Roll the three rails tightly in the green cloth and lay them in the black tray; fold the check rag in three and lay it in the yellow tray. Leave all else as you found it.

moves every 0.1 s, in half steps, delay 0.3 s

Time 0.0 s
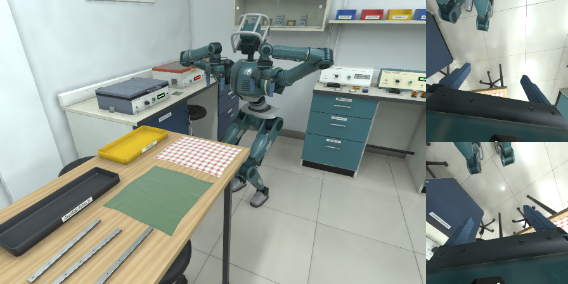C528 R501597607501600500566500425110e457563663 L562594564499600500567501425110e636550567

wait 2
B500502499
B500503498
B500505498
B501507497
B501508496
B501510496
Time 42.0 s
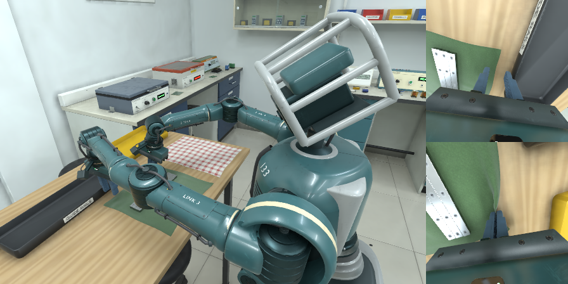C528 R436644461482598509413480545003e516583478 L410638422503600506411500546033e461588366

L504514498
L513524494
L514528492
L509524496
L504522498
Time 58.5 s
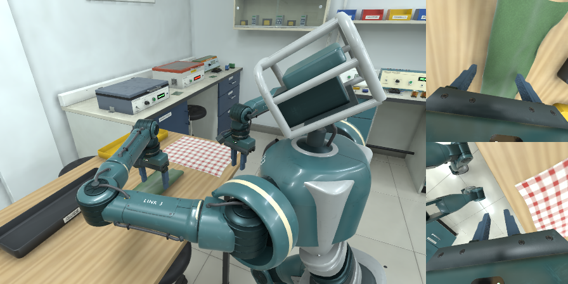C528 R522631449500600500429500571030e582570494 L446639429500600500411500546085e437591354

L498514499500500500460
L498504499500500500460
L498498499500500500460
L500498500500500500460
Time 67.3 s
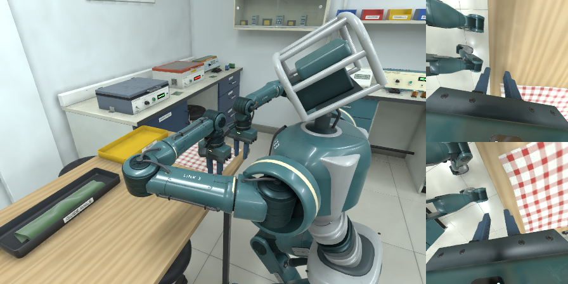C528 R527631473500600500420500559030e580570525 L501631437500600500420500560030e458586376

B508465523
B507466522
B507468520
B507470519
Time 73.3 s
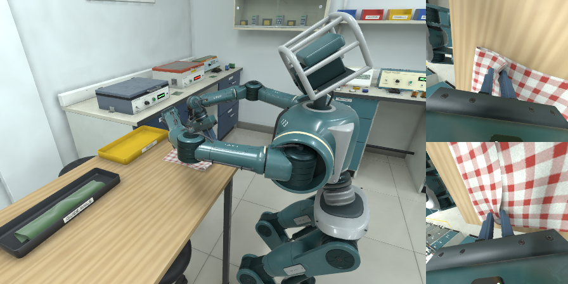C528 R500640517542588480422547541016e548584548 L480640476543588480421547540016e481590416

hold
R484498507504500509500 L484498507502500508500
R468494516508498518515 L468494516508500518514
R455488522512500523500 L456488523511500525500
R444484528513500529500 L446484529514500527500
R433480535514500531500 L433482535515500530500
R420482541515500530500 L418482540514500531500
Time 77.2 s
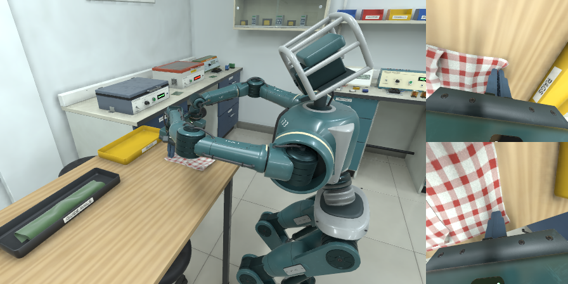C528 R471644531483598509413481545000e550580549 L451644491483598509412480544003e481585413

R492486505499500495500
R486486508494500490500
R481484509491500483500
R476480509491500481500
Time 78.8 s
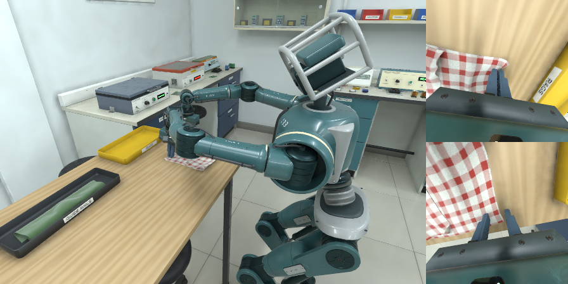C528 R468643533499600500411499545033e542583540 L451644491483598509412481544003e481585413

R505506496501500498487
R505506496
R503506499
R502506501
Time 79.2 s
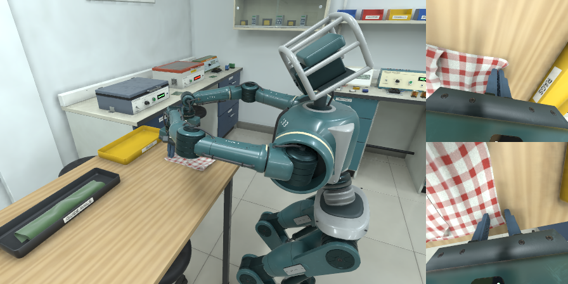C528 R469645532500600500411500546029e543583541 L451644491483598509412480544003e481585413

R502506501501500503500
R504504500506500510500
R508504498511500520490
R509504496510500522490
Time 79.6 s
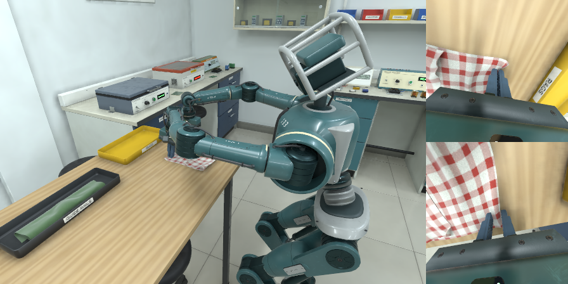C528 R469644532498600501411498546020e543583542 L451644491483598509412480544003e481585413

R509506496508500518493
R506506497506500510495
hold
hold
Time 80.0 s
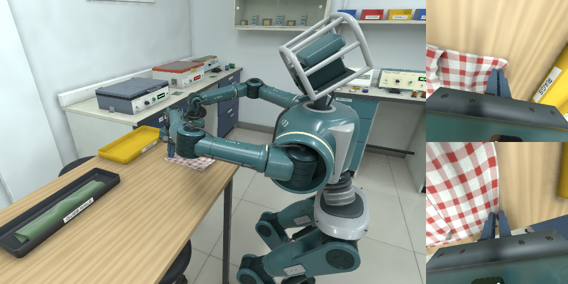C528 R471644531483598508413481545003e550580549 L451644491483598509412480544003e481585413

R516494493501500503500 L516492493501500503500
R532478484503500506500 L532476484503500506500
R543458479506500510500 L544456477506500510500
R549450476505500512500e542458523 L550448474505500512500
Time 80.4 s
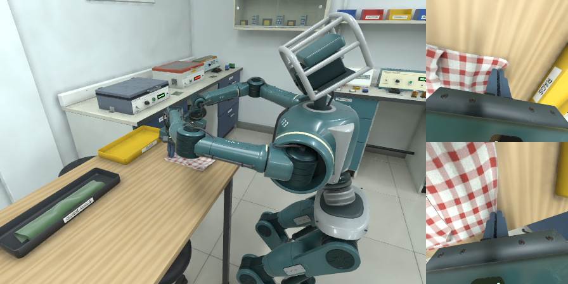C528 R473644530482598509413480545002e552579551 L452643490482598509412480544003e480584412

R556456472506500513500 L557456471505500512500
R561466471506500513500 L563466468506500513500
R565482469508500514500 L567482465507500516500e501474459
R568498468509500517500 L569498466507500516500e502478469
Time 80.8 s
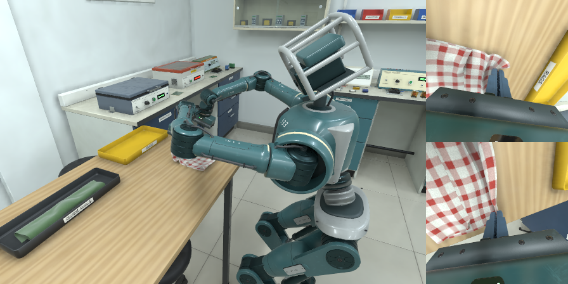C528 R483634525473595513415469543002e561571556 L463633485473595513415470543003e479577402

R566514467507500516500 L566514467507500516500
R560526468507500516500 L563526468505500515500
R556532472508500514500 L557532471505500515500
R549534476506500513500 L550534474505500512500
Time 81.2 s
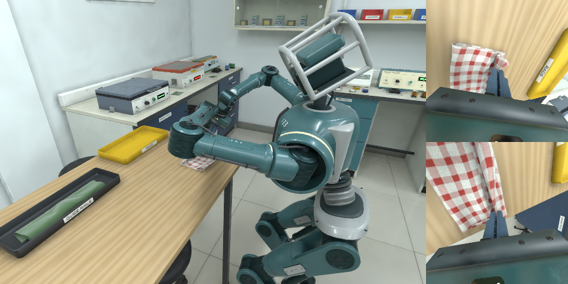C528 R499633517459589519421455541002e570568561 L480633476459589520420455540003e479573394

R536528482 L540530479502500508500
R525520489502500501500 L526520487
R513510494 L513510494
R505504496500500500514 L504504498500500500513
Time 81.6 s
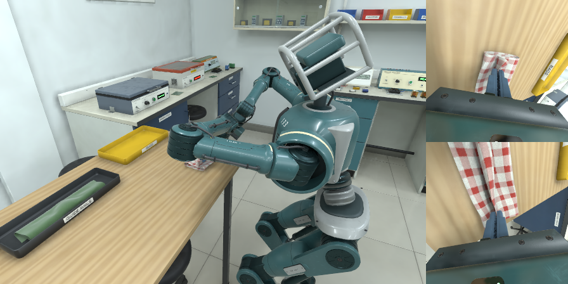C528 R508639512452585523425447539002e571571562 L489639471452585523424447539003e479575394

R501500498 L501500498
R500498500 L500498500
hold
hold
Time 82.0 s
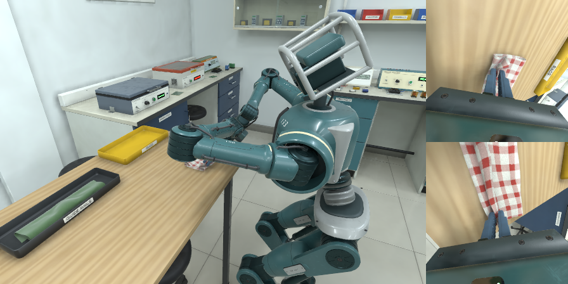C528 R510640511452585523425447539016e570572562 L491640470452585523425447539016e479576395

hold
R518496492497500494500 L519496491497500494500
R536492482494500487500 L536492482492502486500
R537482480490508489500 L537482480490508489500e505482496
R529476487487518495527 L527474486487518495527e505472491
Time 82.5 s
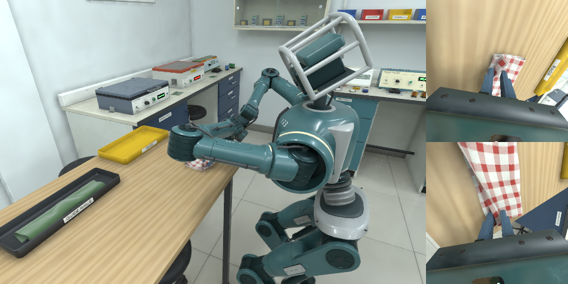C528 R512640511454586522424449539016e571571562 L492639470454586522424449539016e479576395

R516470493486526501500e512482500 L517470491486526501500
R505472499485532505500e510484499 L505472496485530505500
R496484507484532507500 L492482498486532508500
R490494513484532507500 L484494500486532508500
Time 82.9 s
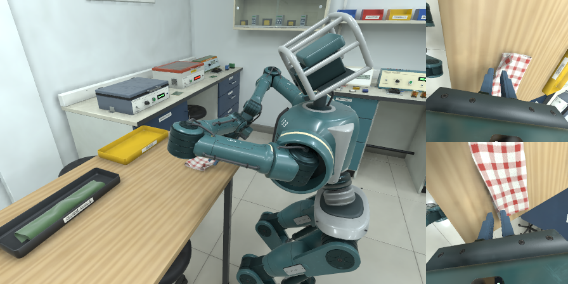C528 R518635508460590519425456550024e573568562 L498635467460590519425456550025e480571393

R489498514486532508500 L480500502486532508500
R488500516486532508500 L478500501486532508500
R488502516486532508500 L478500501486532508500
R486500515486532508500 L478500501486534508500
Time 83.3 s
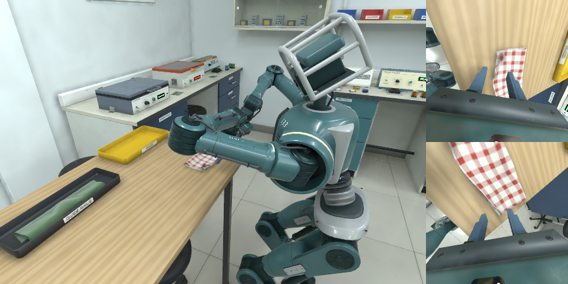C528 R517632509460590519443460572043e575569563 L496632466460590519443460572043e481569392

R486500515486532508500 L478500501486534508500
R488500516486532508500 L479500499486532508500e502492492
R488500516486532508500 L481500500488532509500e504490493
R487500513486532508500 L480500502488532509500
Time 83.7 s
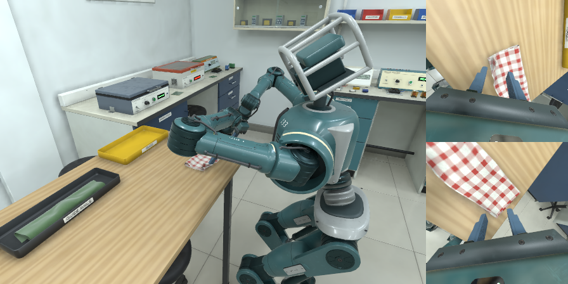C528 R514632513459589519468467589043e577572565 L491632466460589519469467589043e481569389

R487500513484532507500 L478500501486532508500
R488500516484532507500e509504505 L478500501486532508500
R488500516486532508500e507502504 L481500500486532508500
R488498516488532509500e505504503 L481500500485532510500
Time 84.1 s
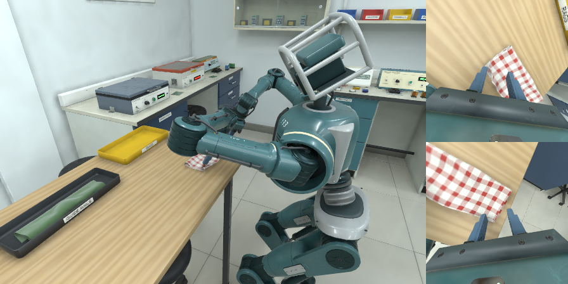C528 R511632516459589519490475596043e578574566 L487632467459589519490475596043e481567387

R488500516486532508500e505506503 L478500501486532508500
R488500516486532508500 L478498501486532508500
R486500515486532508500 L479498499488532509500
R487500513486530508500 L481500500488532509500
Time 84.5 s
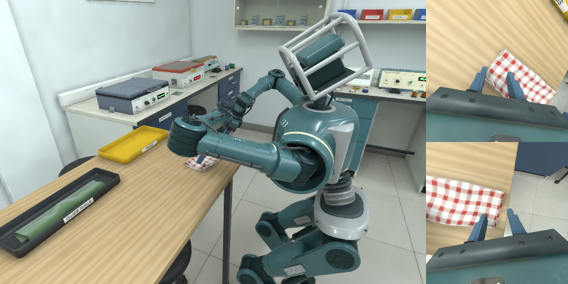C528 R508632520458589520519487597043e579575566 L482632467458589519519488597043e482567386

R491500511489526507500 L485500503489526507500
R495500509492518505500 L490500501492518505500
R497500505496508502500 L496500500
hold
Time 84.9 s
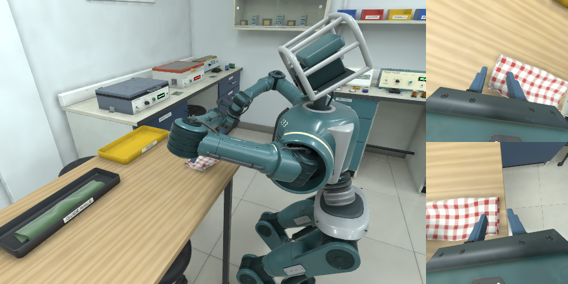C528 R506632523458588520541499591043e580576567 L478632467458588520541499591043e482567385

L500500500500500500500
hold
R499502497 L499504502
R496518491496500502500 L501520505504500498500
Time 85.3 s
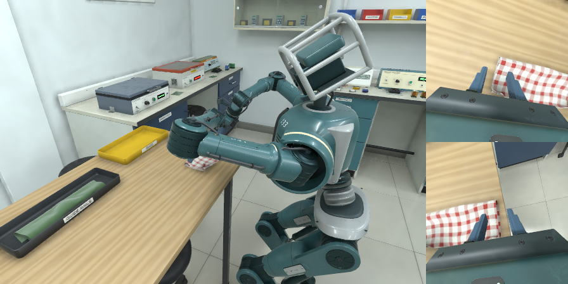C528 R505632524457588520545501589043e580577567 L477632467458588520545501589043e482567384

R493536484492500502500 L503536511508500495500
R492544482491500504500 L505544512508500495500
R493540484492500505500 L503540511506500497500e494516506
R496530491 L501530505
R499520497 L501520503
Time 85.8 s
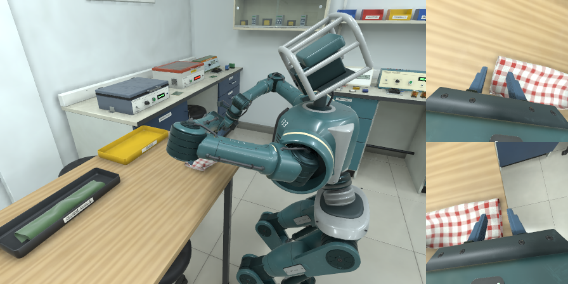C528 R504638522456588517545505589043e578581567 L478637469460588524545497589043e480571385

R500510496 L502512504
R497506494498500499487 L503506506500500500488
L505506508501500498500
R496506495
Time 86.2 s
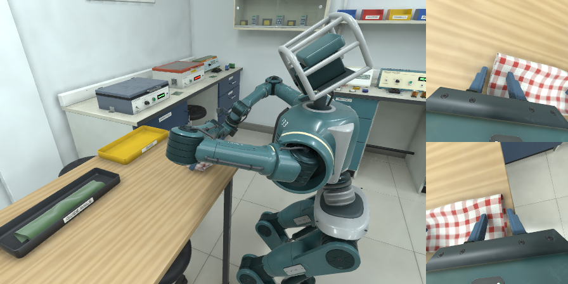C528 R504643520454588515545508589044e577583567 L478643470460588525545495589043e480573386

R497506494 L501504505
R497506494500500500500 L501504505501500498497
R493504489504498498500e480488491 L505504512495500501500
R490504485510498494490e464486483 L507502516488500505490
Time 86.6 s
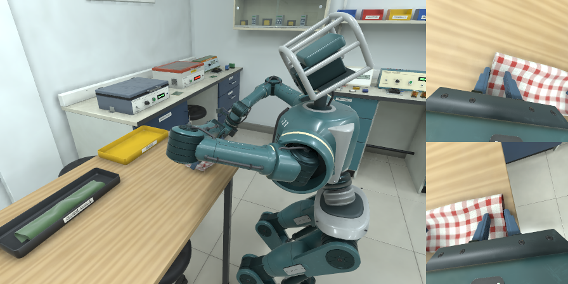C528 R503643519455588516545507589031e576583567 L479643471460588525545495589031e480573387

R492504486511500493490e459488478 L508502514488500505490
R494504490510500494490e470494484 L506504510490500506490
R498504496506500497490 L505504508494502503491
R499506497501500498490 L501504503497500501495
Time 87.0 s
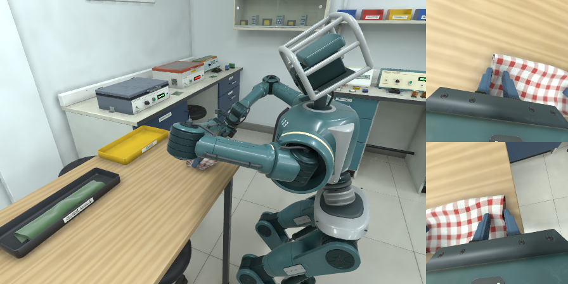C528 R502643516457588521545501589021e570580563 L480643473457588520544501590018e480571394

R500506500499502497494 L500506500498500499495
R500506500499500497495
R499506502501500498500
hold
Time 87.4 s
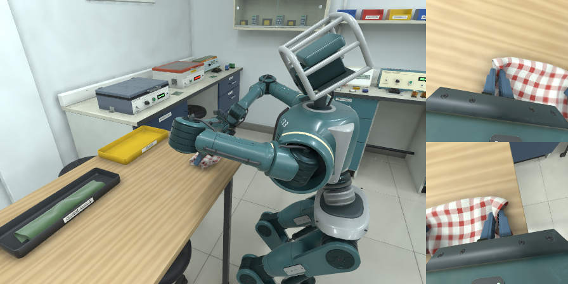C528 R501643515458588523545498589007e567580562 L480643474456588518545504589009e480571397

R499502502 L500500500
R501480503 L500480500
R501456503500500500490 L500456500
R502444501500500500500 L501444498500500500500
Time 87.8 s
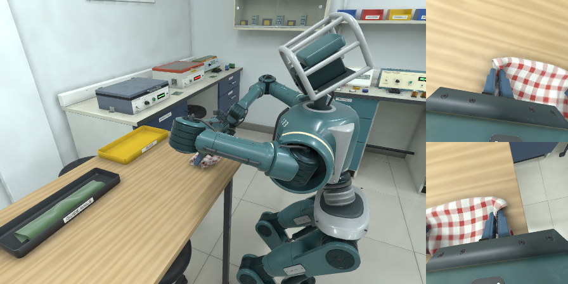C528 R501642515459588523545498589005e567580562 L480642474456588518545505589008e480571397

R502448501 L499446497
R499468502 L498468499
hold
hold
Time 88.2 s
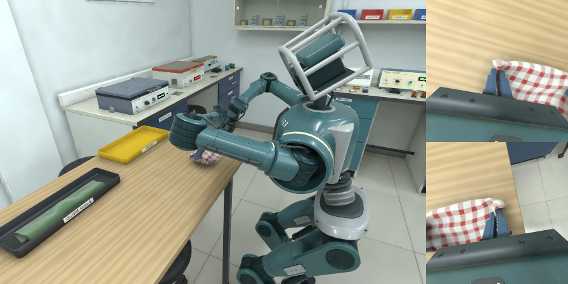C528 R502632516459588523545498589004e569575562 L480632474456588518545504589006e482566394

hold
hold
R482488510 L482488508
R461474519e496486495 L459476515502500501500
R446470521501500503500e488482488 L442470519502500504500
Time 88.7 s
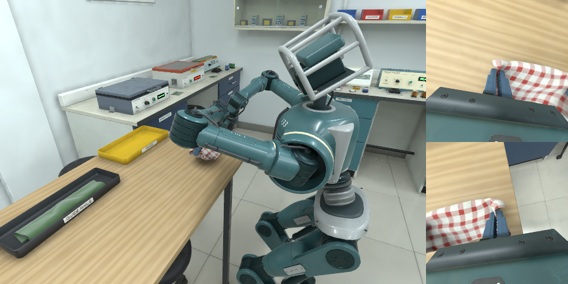C528 R501631516459588523545498589004e569575562 L480631474456588517545505589006e482565394

R432470520503500506500 L430470517503500506500
R419476515505500512500 L418474512506500510500
R409480509505500515500 L407482508509500512500e497504485
R401484507506500517500 L400486504510500515500e497506485
